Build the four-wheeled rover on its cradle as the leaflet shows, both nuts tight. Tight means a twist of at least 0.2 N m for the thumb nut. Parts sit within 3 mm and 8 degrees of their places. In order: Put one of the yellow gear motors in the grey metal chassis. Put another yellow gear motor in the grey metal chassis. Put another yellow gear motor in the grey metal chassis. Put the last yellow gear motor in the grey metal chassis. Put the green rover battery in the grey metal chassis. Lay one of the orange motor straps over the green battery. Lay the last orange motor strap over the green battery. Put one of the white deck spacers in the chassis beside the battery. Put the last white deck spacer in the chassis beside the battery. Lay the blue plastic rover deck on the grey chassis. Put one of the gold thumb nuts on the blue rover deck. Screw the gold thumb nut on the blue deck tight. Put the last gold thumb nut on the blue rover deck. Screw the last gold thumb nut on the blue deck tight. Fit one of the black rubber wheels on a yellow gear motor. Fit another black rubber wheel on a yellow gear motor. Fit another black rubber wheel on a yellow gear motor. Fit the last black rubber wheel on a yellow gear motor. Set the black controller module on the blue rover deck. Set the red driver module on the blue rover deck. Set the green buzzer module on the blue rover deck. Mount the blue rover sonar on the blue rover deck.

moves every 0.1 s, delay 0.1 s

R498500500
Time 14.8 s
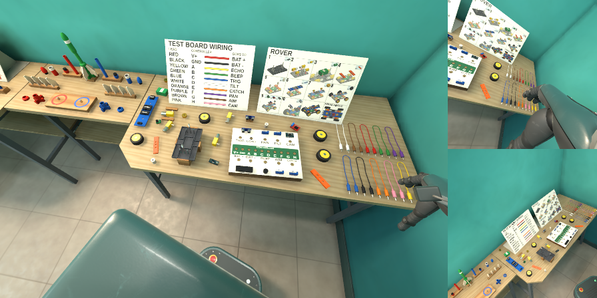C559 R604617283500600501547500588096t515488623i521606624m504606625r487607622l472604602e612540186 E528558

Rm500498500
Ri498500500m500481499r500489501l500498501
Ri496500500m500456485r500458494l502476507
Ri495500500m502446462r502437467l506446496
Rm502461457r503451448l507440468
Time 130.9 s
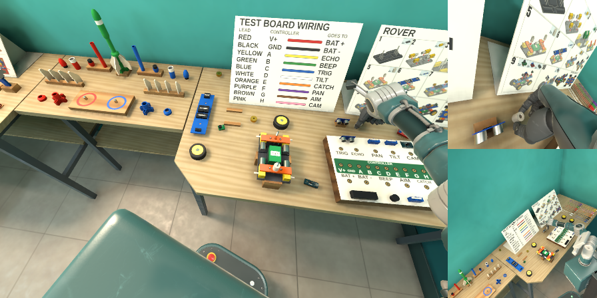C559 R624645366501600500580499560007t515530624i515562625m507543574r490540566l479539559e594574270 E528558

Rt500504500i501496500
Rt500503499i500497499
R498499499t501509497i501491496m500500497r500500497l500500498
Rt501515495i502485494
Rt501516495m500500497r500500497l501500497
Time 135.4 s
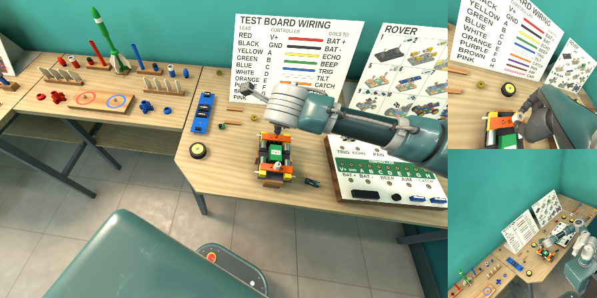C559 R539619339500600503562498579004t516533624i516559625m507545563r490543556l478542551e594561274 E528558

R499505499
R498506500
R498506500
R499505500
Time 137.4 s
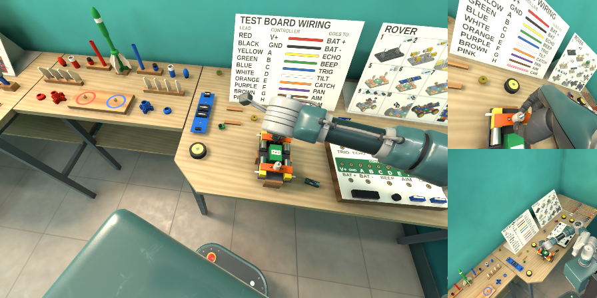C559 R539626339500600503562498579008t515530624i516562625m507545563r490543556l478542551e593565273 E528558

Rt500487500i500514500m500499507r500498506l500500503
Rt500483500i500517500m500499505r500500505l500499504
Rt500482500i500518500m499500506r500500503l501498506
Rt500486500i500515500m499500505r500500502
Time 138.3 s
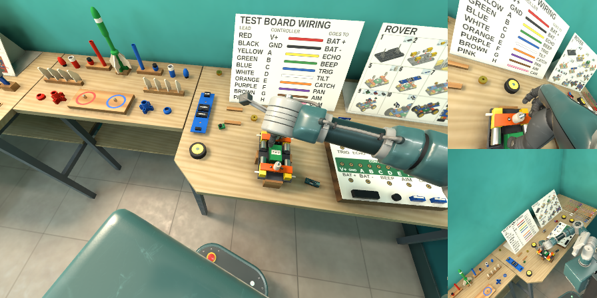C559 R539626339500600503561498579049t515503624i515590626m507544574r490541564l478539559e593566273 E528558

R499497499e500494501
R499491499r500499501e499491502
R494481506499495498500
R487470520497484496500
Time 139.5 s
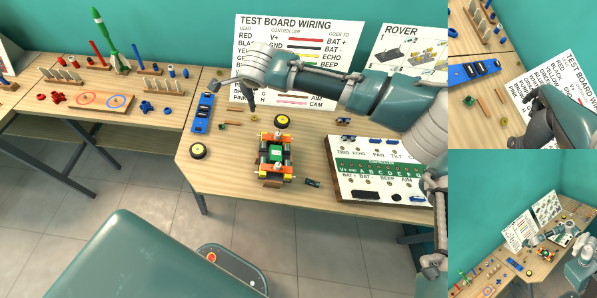C559 R514614367523597507471500596049t515503624i515590626m507544574r490540566l479539560e575554288 E528558

R457511513505463492500e478515510
R456513509507463492500e482534506
R455518504508463493500e482547503
R454522498508463495500e482548500
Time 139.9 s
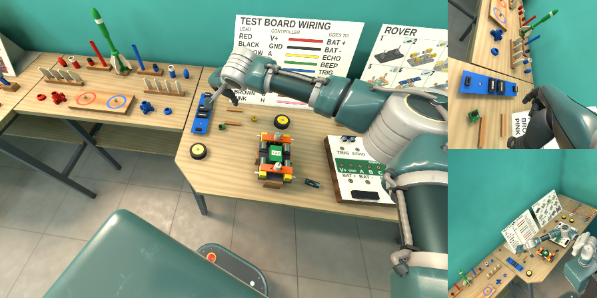C559 R496619373526592528426501567049t515503624i515590626m507544574r490540566l479539560e566560292 E528558

R455526495509463496500e482537499
R461534494509465497500e481530499
R472533497508473498500e482528498
R486523501505486499500e487523496
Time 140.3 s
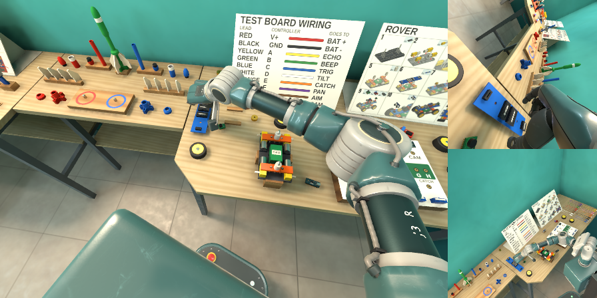C559 R477631373511587549402501521049t515504624i515590626m507544574r490540566l479539560e558576292 E528558

R497512502e493515497
hold
hold
hold
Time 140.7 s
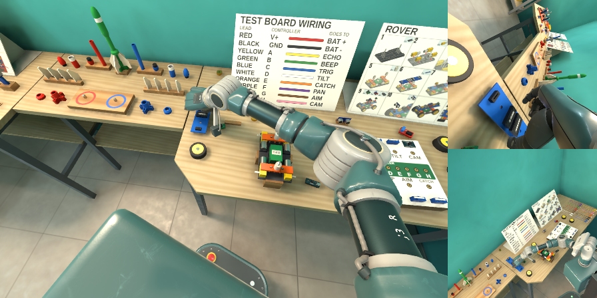C559 R475636374508585552401501514049t515503624i515590626m507544574r490540566l479539560e554582291 E528558

hold
hold
R501500499
hold
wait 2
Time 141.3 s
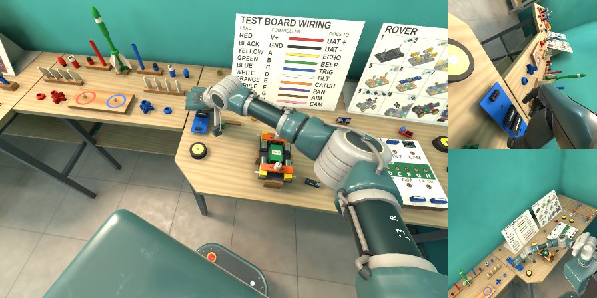C559 R476636374508585552401501514049t515503624i515590626m507544574r490540566l479539560e554582291 E528558

R499504503
R500509507501500500500
R500514510502500501500
R501515511
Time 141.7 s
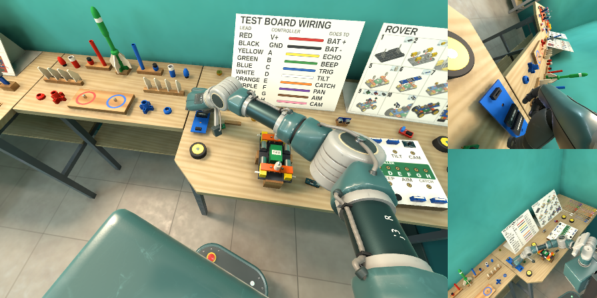C559 R476639376508585553401500514049t515503624i515590626m507544574r490540566l479539560e553583291 E528558

R500512509
R500507505
R500503501
R500501499
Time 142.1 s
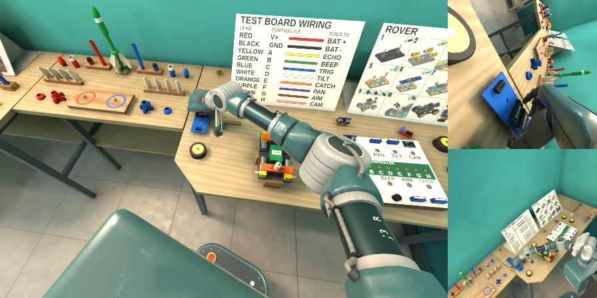C559 R476643380507584553401499514049t515503624i515590626m507544574r490540566l479539560e548586291 E528558

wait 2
Rt500504500i500498500
Rt500506500i500496500
Rt500506500i500496500
Rt500506500i500496500
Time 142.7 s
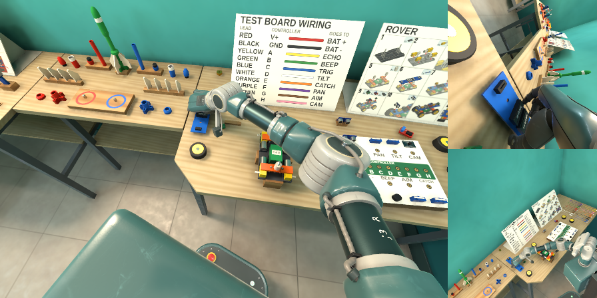C559 R476644380507584553401499514043t515508624i515587626m507544574r490540566l479539560e548586291 E528558

Rt500505500i500496500
Rt500504500i500496500
Rt500504500i500495500
Ri500495500
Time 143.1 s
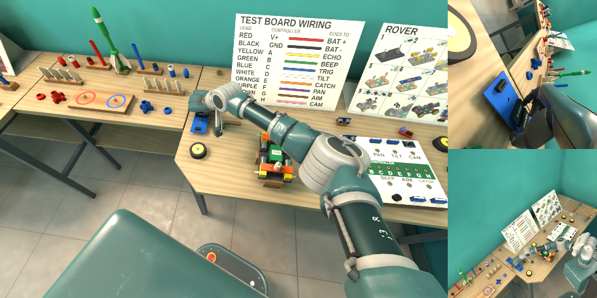C559 R476644380507584553401499514035t515513624i515582626m507544574r490540566l479539560e548586291 E528558

Ri500497500
Rt501512499i501487499m500500498r500501498l500500498
Rt501522496i502478496m500500497r500500497
Rt502525495i503475495m500500497r500500497l501500497
Rt502527494i503473494m500500497r500500497
Rt502527494m500500497r500500497l501501498
Rm500500497r500500497l500500498
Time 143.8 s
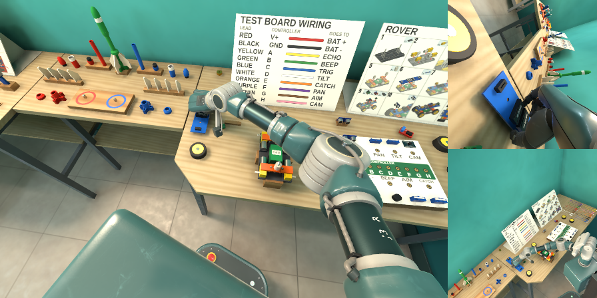C559 R476644380507584553401499514032t515515624i515580625m507544570r490540562l479539556e548586291 E528558

Rm500500497r500500497l500500498
hold
R500498499m500500497r500501497l500501498
R500493499
R502485497m500500497l500501498
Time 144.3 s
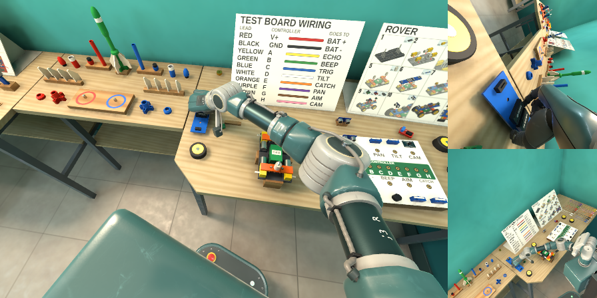C559 R476643380507584553401499514032t515515624i515580625m507544566r490540559l479540553e548586291 E528558

R511474488t502528494i503472494m500501498r500501499
R523465479
R534465469e554482488
R541470463r500501499l500501499
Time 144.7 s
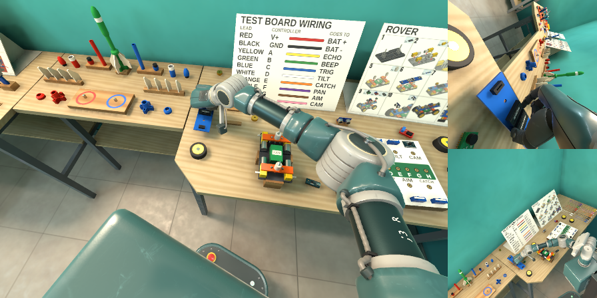C559 R481634375507584554401500514027t515518624i516577625m507545563r490541557l478541552e559582290 E528558

R544475460499499499500
R544478459
R543479459498500500500
R544481459
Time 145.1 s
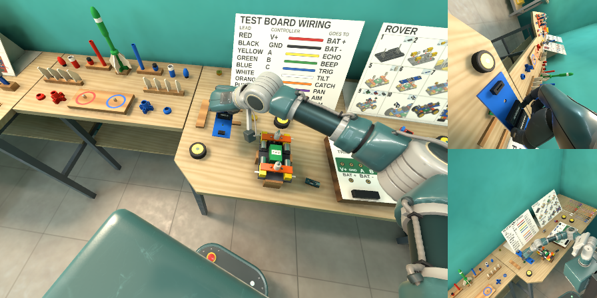C559 R499622359507584554401500514027t515519624i516577625m507545563r490542556l478542551e582576280 E528558

R545483459e544485460
R545484459
R545486459
R544489460
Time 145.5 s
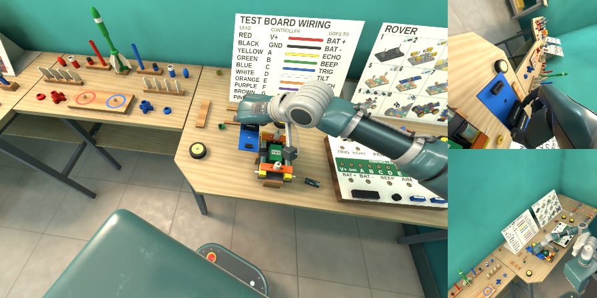C559 R518615342507585553401500514027t515519624i516577625m507545563r490542556l478542551e601571263 E528558

R538499464498500499500
R530509471
R517513484
R505510494
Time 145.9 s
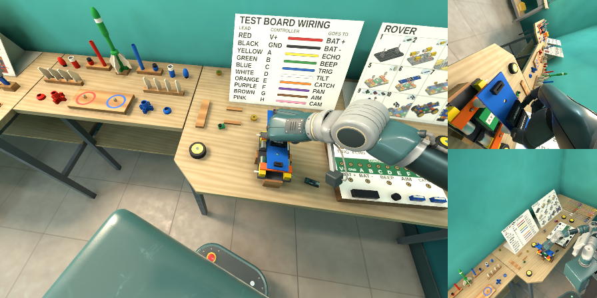C559 R535614328508585552401501514027t515519624i516577625m507545563r490542556l478542551e612569244 E528558

R499506499
Rt503525494i501475494r499501500
hold
hold
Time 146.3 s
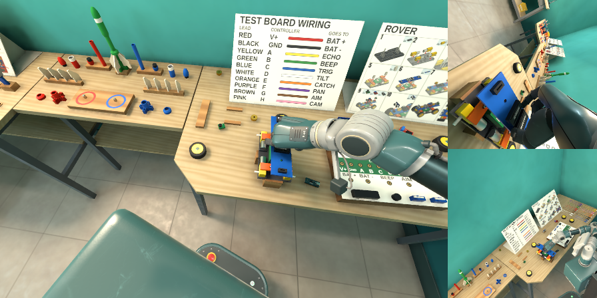C559 R537617326508585551401501514027t515519624i516577625m507545563r490542556l478542551e613570241 E528558

hold
hold
R498499501
hold
